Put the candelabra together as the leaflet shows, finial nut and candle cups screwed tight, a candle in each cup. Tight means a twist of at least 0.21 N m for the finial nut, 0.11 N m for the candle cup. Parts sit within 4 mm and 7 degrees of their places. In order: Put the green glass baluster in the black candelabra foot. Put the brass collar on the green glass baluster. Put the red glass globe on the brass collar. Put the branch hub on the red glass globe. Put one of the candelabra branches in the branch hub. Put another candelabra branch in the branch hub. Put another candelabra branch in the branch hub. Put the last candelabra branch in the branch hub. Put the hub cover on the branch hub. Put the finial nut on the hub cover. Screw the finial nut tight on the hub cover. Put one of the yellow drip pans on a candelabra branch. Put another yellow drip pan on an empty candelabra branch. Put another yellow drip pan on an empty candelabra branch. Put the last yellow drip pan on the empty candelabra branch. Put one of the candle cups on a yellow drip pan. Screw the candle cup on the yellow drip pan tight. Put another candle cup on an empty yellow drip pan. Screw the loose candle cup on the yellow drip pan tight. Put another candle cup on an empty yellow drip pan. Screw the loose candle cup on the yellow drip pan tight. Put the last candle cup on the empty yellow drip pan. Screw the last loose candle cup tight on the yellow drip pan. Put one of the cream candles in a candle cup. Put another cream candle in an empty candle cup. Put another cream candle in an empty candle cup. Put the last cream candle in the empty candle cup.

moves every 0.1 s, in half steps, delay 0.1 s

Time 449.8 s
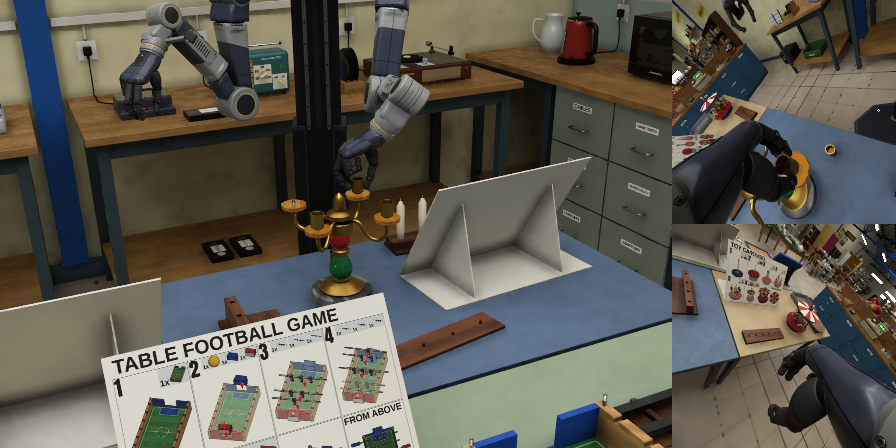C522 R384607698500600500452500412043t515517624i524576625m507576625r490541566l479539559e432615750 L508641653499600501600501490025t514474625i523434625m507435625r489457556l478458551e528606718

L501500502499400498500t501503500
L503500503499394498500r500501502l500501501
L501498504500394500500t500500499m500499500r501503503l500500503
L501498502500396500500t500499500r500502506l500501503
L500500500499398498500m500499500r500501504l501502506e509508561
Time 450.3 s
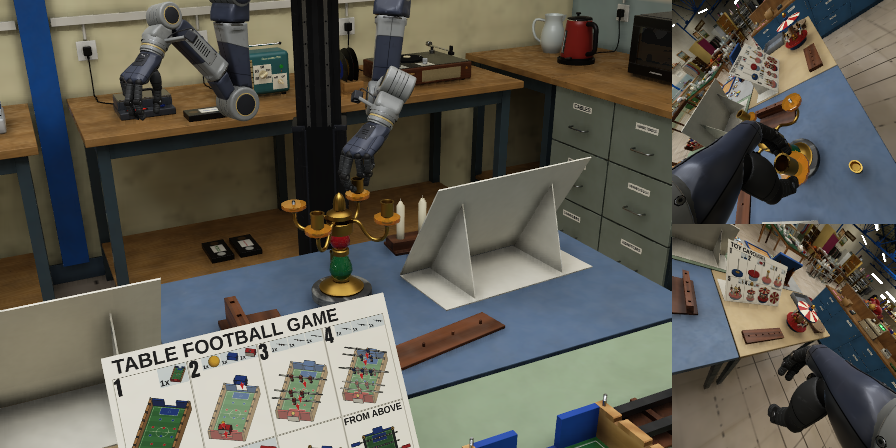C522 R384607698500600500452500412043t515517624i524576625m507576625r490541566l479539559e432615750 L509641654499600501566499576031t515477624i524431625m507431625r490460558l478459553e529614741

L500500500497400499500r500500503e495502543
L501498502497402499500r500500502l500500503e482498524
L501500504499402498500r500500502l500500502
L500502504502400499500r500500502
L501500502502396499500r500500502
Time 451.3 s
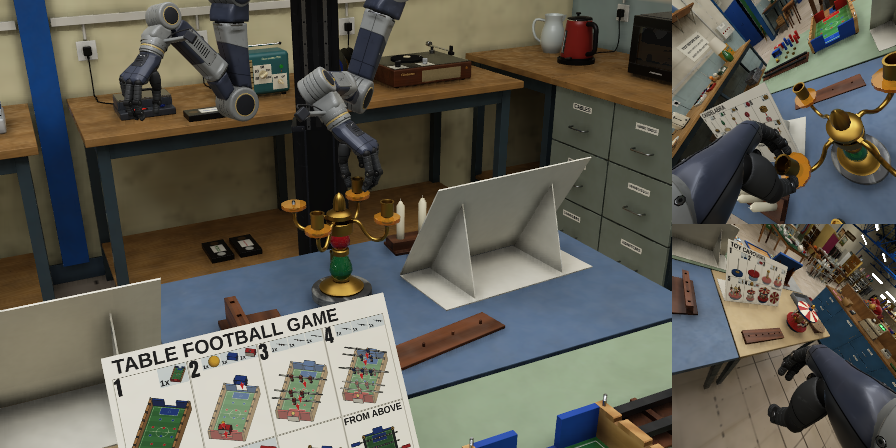C522 R384607698500600500452500412043t515517624i524576625m507576625r490541566l479539559e432615750 L509641653500600499416500555031t515476625i524431625m507430625r490460566l479461560e509609742

hold
hold
Lt500495500i500503500m500504500
L501500502t500489500i500511500m500512500
Lt500494498i500503499m500503499l500500499
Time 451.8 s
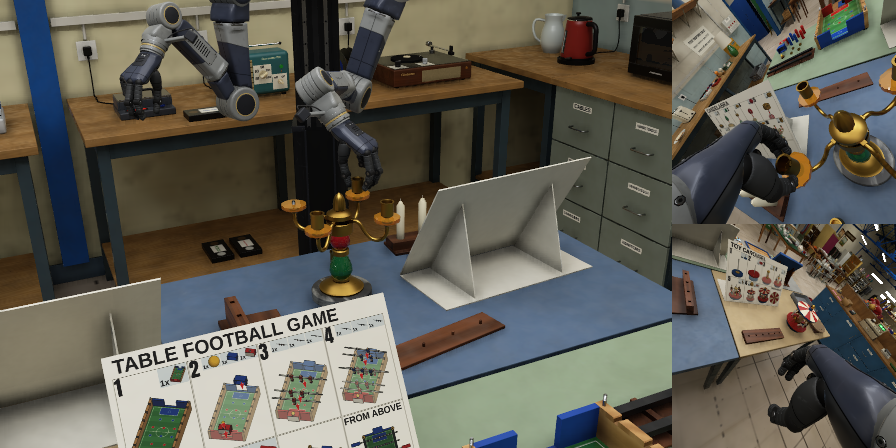C522 R384607698500600500452500412043t515517624i524576625m507576625r490541566l479539559e432615750 L509640654501600500414500550027t515474625i524432625m507432625r490460566l479461560e508608741

Lt501488496i499503498m499502498r500499498l500500498
Lt502480493i498506497m499505496r500500497l500500497
Lt502479493i499509497m499507496r500500497l501500497
Lt503479493i499510497m500508497r500500497
L504498500500516500500r500500497l501499498
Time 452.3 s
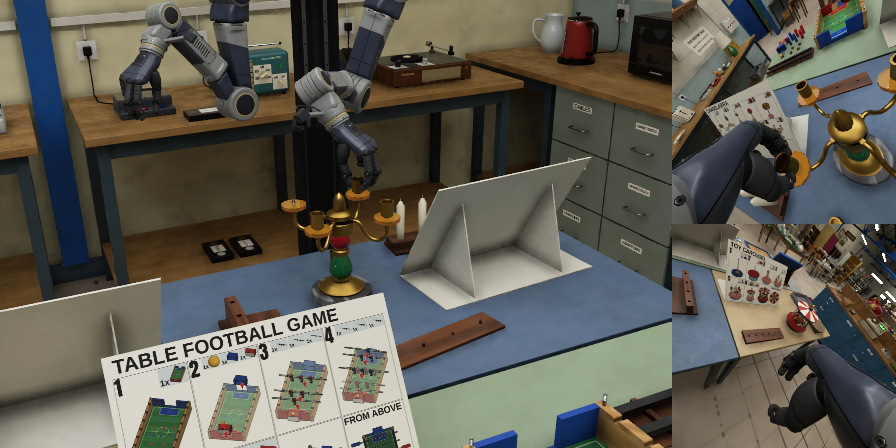C522 R384607698500600500452500412043t515517624i524576625m507576625r490541566l479539559e432615750 L508641654501600500414500551020t514470624i524435625m506436624r490460563l479461557e508608741

L504498500500536500500r500500497l500500498
L503498501499558503500r500500497l500500498
L502498499499574503500i498510497r500499497l500500498
L502498499498582501500
L500498500498580501500r500499498l500499498
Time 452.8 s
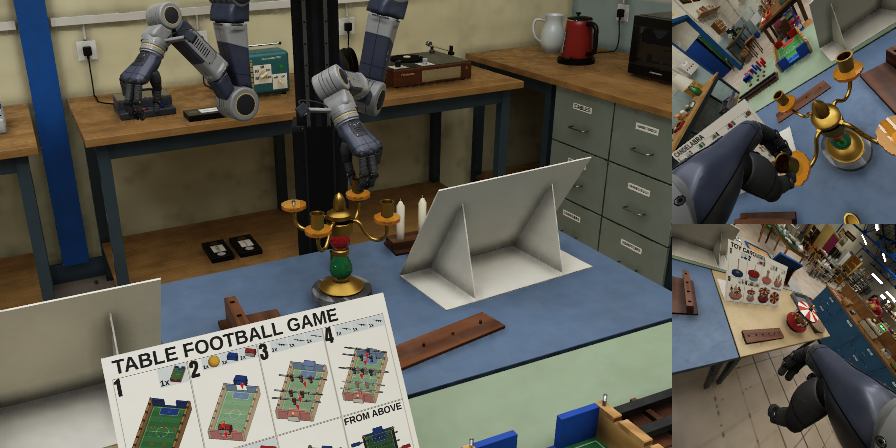C522 R384607698500600500452500412043t515517624i524576625m507576625r490541566l479539559e432615750 L509641654500600501447499585020t515470624i523435625m506436624r490459558l479460553e518612746

L500498500498568501500
L500498500499554503500
L500498500501544502500r499499499l500499499
L498498501500540500500
L498498501498540501500
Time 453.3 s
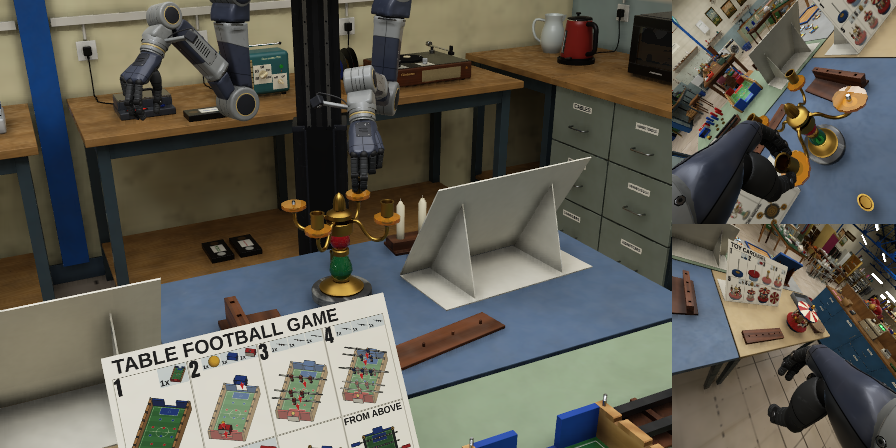C522 R384607698500600500452500412043t515517624i524576625m507576625r490541566l479539559e432615750 L509641654500600501496499600020t515470624i523435625m506436624r490459557l478459552e528615751

L498498501498540501500
L498498501500540500500
L498498501501540502500
L498498501501540502500
L498498501500540500500
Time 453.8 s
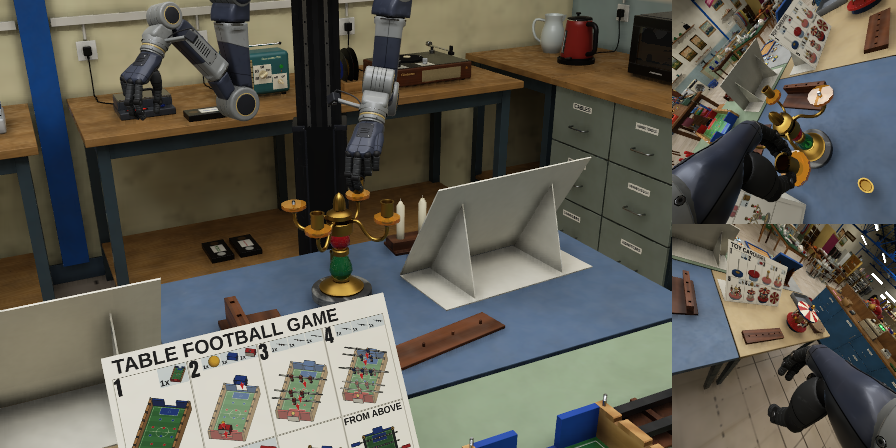C522 R384607698500600500452500412043t515517624i524576625m507576625r490541566l479539559e432615750 L509641653500600500533500594020t515470624i523435625m506436624r490458556l478458551e528615749

L496498501500540500500
L496498501501540502500e479494474
L497498503501540502500
L497498503500540500500t501479493m500506498r500499500
L497498503500540500500
